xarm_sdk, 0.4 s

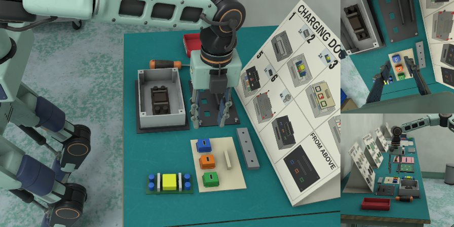R 573 -193 98, 1 -2 -100, 100 1 0, 48. Base. Camera 435 -707 687, 6 67 -74, 100 -8 0
arm.set_servo_cartesian([572.7, -192.7, 98.3, 179.7, 1.1, 90.6])
arm.set_gripper_position(296)
base.move(0.0, 0.0, 0.0)

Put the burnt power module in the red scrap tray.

arm.set_servo_cartesian([510.1, -103.6, 91.5, 180.1, 0.7, 90.6])
base.move(0.2, 0.0, 0.0)
